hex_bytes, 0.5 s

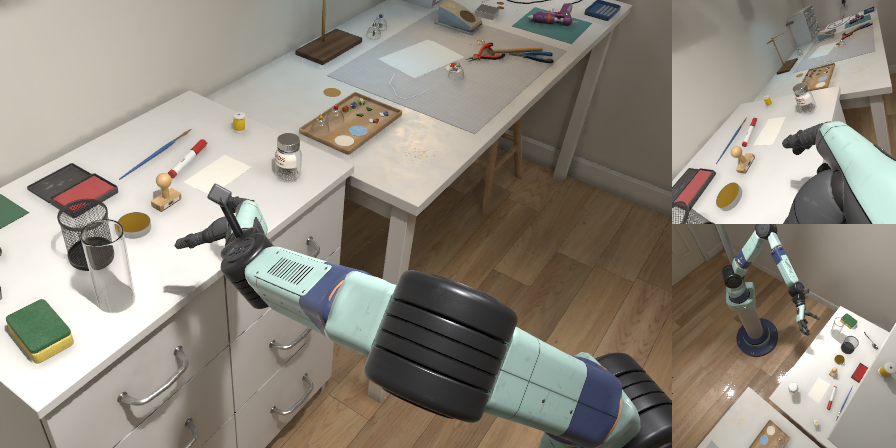R -167 711 842, -74 49 46, 53 0 85, 96, tips 15 -12 123, 23 105 125, 6 106 125, -10 40 66, -21 39 60. Camera 1662, 3 64 77, 100 -5 0

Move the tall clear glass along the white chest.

83D4B88CD8198927F2012800800800800800800800800800800800800800800800
